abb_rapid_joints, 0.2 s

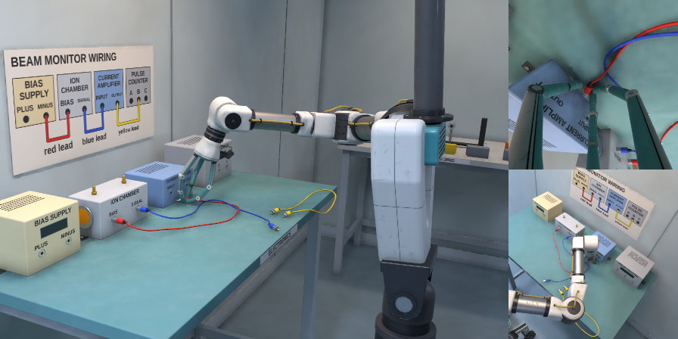R joints 77 56 -70 101 74 -75 -78, 704 -295 12, 33 17 -93, -51 86 -2, 16, tips 0 -31 199, 4 2 198, -7 3 200. Torso joints 280. Base. Camera -110 1046 525, 39 -88 -26, -91 -42 4
MoveAbsJ [76.5,56.0,-70.3,100.6,74.5,-74.9,-78.3], vmax, fine, tool0;
g_MoveTo 15.9;
Set_thumb [0.0,-30.9,199.3];
Set_index [4.4,2.3,198.3];
Set_middle [-6.7,2.9,199.7];
Set_torso [279.9];
Set_base [0.0,0.0,0.0];

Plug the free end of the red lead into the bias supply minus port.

MoveAbsJ [76.2,55.8,-70.4,100.0,74.4,-74.6,-78.6], vmax, fine, tool0;
g_MoveTo 16.5;
Set_thumb [0.0,-31.1,199.4];
Set_index [6.4,4.3,200.3];
Set_middle [-5.5,2.6,200.1];
Set_base [-0.1,0.2,0.0];
